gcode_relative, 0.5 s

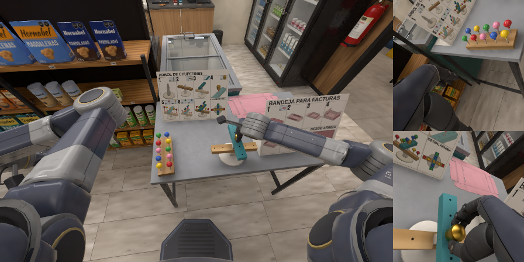R 487 -190 994, 0 2 -100, 94 -33 -1, 23, tips 14 27 124, 24 65 126, 6 66 125, -10 43 56, -22 42 51. L 335 437 1023, -1 0 -100, -84 55 1, 96, tips 15 12 123, 21 -106 124, 4 -106 125, -13 -107 122, -28 -104 102. Base. Head 0 52. Camera 110 -1 1522, 61 0 -79, 0 -100 0

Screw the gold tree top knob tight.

T1 G91 G1 X-0.4 Y0.4 Z-0.2 A-0.2 B-0.1 C-16.1 S8.6
T1 M100 (thumb) 1.3 0.6 0.3
T2 G91 G1 X0.0 Y0.1 Z0.0
